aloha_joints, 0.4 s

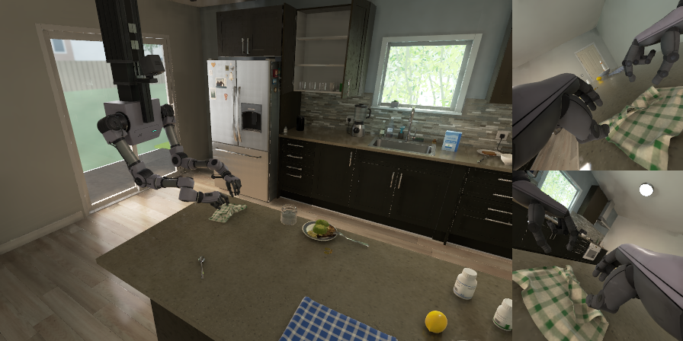R joints 23 -5 76 48 -46 -51, 659 -81 73, 40 40 -82, 70 45 56, 36, tips 15 21 124, 23 72 125, 5 72 125, -11 40 66, -27 38 60. L joints 20 -11 78 36 -40 -43, 659 62 77, 44 -35 -82, -75 36 -56, 37, tips 15 -21 124, 23 -72 125, 5 -73 125, -11 -40 66, -27 -37 59. Torso joints 600. Base. Camera 1403 -1287 852, -38 85 -37, 91 40 0
[0.350, -0.194, 1.369, 0.629, -0.702, -0.754, 0.38, 0.015, -0.021, 0.124, 0.023, -0.072, 0.125, 0.005, -0.073, 0.125, -0.011, -0.040, 0.066, -0.027, -0.037, 0.059, 0.395, -0.092, 1.324, 0.843, -0.805, -0.885, 0.37, 0.015, 0.021, 0.124, 0.023, 0.072, 0.125, 0.005, 0.072, 0.125, -0.011, 0.040, 0.066, -0.027, 0.038, 0.060, 0.600, 0.000, 0.000, 0.000]

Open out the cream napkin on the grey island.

[0.351, -0.194, 1.367, 0.629, -0.701, -0.754, 0.39, 0.015, -0.020, 0.124, 0.023, -0.072, 0.125, 0.005, -0.073, 0.125, -0.012, -0.040, 0.066, -0.026, -0.037, 0.059, 0.391, -0.064, 1.334, 0.884, -0.831, -0.901, 0.38, 0.015, 0.021, 0.124, 0.023, 0.073, 0.125, 0.005, 0.072, 0.125, -0.011, 0.040, 0.066, -0.027, 0.038, 0.060, 0.600, 0.006, 0.022, -0.020]
